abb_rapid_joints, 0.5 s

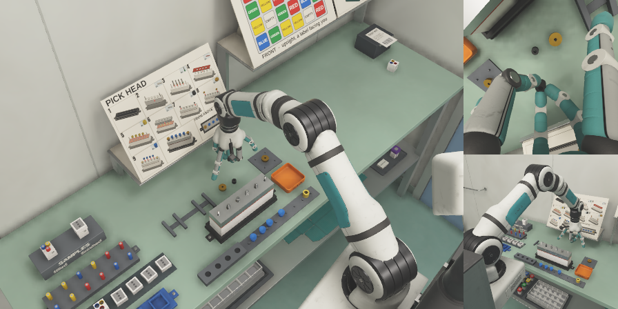R joints 17 52 76 0 53 -9, 674 -187 116, -1 0 -100, 99 -13 -1, 11, tips 0 -13 145, 95 -31 143, 8 11 145, -8 11 145, -90 -29 145. Torso joints 791. Camera -5 597 1409, 41 -48 -78, -76 -65 0
MoveAbsJ [17.1,51.6,76.4,0.1,52.6,-9.4], vmax, fine, tool0;
g_MoveTo 11.3;
Set_thumb [0.0,-13.2,145.2];
Set_index [94.9,-30.7,143.2];
Set_middle [7.7,11.2,145.3];
Set_ring [-8.1,11.4,145.5];
Set_little [-89.6,-29.1,145.0];
Set_torso [791.0];

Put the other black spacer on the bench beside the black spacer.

MoveAbsJ [16.5,63.2,68.6,0.2,48.2,-8.8], vmax, fine, tool0;
g_MoveTo 0.0;
Set_thumb [0.0,-6.0,141.3];
Set_index [100.1,-32.4,139.8];
Set_middle [4.2,5.9,142.0];
Set_ring [-4.5,5.5,142.0];
Set_little [-89.5,-29.1,144.9];
